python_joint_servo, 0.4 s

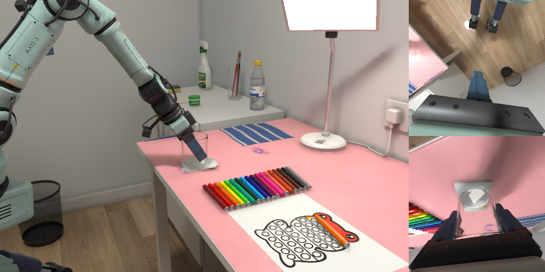R joints -3 19 -42 112 -59 8 74, 326 -502 49, 32 -41 -86, 79 62 0, 82. L joints -49 20 -3 75 -20 93 45, 295 -27 334, 0 0 -100, 0 100 0, 0. Torso joints 243. Camera -572 -891 425, 88 36 -32, 37 -93 -3
right.servo_j([-0.054, 0.323, -0.726, 1.961, -1.034, 0.131, 1.284])
right.gripper.move(0.082)
left.servo_j([-0.849, 0.353, -0.045, 1.302, -0.349, 1.620, 0.781])
left.gripper.move(0.000)
torso.move(0.243)

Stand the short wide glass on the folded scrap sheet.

right.servo_j([-0.052, 0.327, -0.725, 1.958, -1.033, 0.130, 1.284])
right.gripper.move(0.094)
